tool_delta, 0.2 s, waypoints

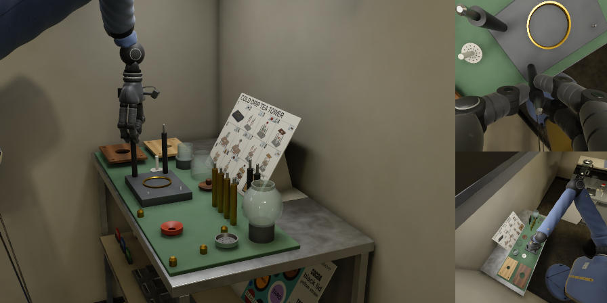R -299 464 1599, -2 100 -4, -24 -5 -97, 2, tips 0 -12 175, 15 12 177, -15 13 177. Base. Camera 643, 0 31 95, 100 -1 0

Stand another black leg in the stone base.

R499500500500499519498t500511495i500492497m500490496 B500501500
